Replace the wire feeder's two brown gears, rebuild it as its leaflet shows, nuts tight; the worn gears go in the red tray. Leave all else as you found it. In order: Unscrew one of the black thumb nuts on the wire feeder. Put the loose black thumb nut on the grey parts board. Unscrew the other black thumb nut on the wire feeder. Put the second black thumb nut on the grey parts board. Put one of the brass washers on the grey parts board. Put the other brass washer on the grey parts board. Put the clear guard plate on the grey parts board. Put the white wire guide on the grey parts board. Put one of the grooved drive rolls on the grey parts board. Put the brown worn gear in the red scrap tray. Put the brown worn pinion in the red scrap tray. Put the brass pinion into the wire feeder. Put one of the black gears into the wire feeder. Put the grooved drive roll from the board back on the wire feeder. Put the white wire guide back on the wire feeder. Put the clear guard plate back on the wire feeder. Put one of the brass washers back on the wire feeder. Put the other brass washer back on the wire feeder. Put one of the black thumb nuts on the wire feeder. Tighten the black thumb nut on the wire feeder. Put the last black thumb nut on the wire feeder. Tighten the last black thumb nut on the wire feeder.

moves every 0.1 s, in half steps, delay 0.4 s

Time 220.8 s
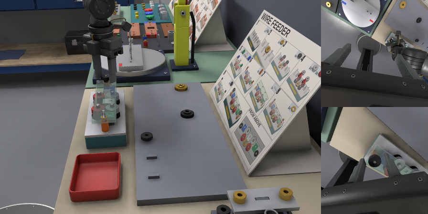C528 R458606489500600500574500432046e483524438 L456519528500600500539500408110e402431564

R500500500500564500500
R500500500500564500500
R498500501500562500500
R498500501500540500500
hold
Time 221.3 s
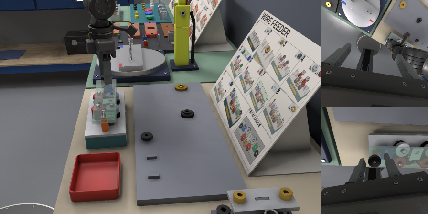C528 R458606489500600500525500403046e483525437 L456519528500600500539500408110e402431564

hold
hold
hold
hold
hold
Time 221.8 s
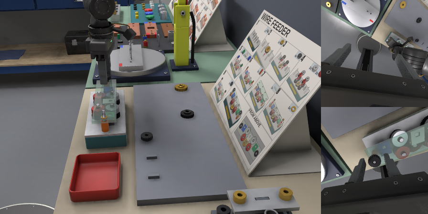C528 R458606489499600500495500400046e483526437 L456519528500600500539500408110e402431564

R500498500500500500497
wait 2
R499500498500500500497
hold
R500500500500500500497
hold
R500500500500500500497
hold
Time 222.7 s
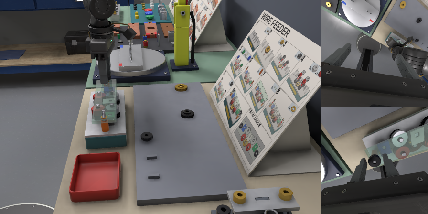C528 R458606489500600500495500400040e483525437 L456519528500600500539500408110e402431564

R498500501500500500497
hold
R500500500500500500497
hold
R500500500500500500497
